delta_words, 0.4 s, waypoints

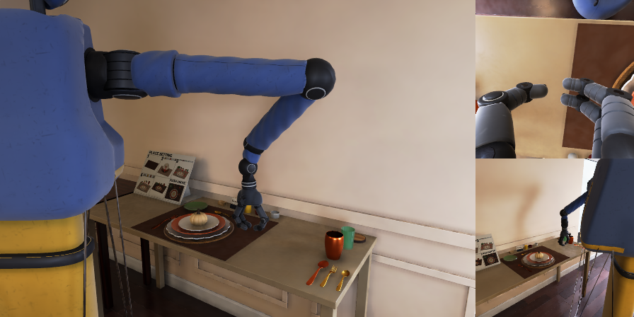R 55 575 1296, 6 100 -3, -82 7 57, 22, tips 0 -23 159, 15 22 160, -15 21 160. Base. Camera 676, 0 21 98, 100 0 0

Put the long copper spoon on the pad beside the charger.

R right 121 down 18 near 85 ccw 1 open 1t500500500i500500500m500500500 B500500500
